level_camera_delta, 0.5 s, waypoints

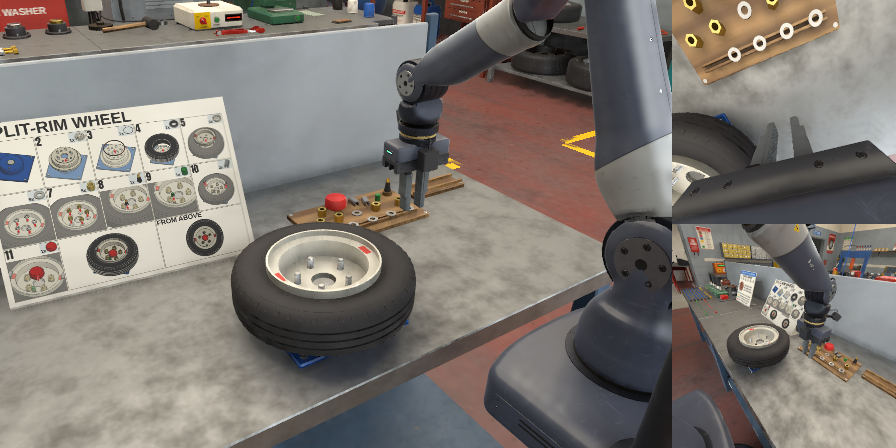R 147 461 933, 0 100 0, 88 0 48, 21. Base. Camera 573, 1 48 88, 100 -2 0

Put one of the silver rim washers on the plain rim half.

R411544575500500500509 B500500500
